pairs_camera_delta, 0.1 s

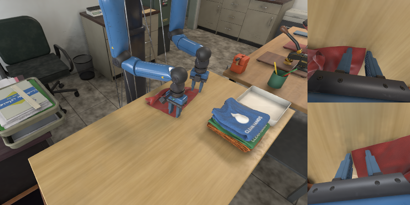R 106 52 901, 0 75 67, -76 -43 48, 34. L 255 -81 1052, 0 75 66, 90 29 -33, 34. Base. Camera 650, 0 -75 -66

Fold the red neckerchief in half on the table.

R: position x=-1 y=+1 z=+3 grip=-10 | L: position x=-1 y=+0 z=+2 grip=-10 | base forward=+0 left=+0 turn_left=+0.0
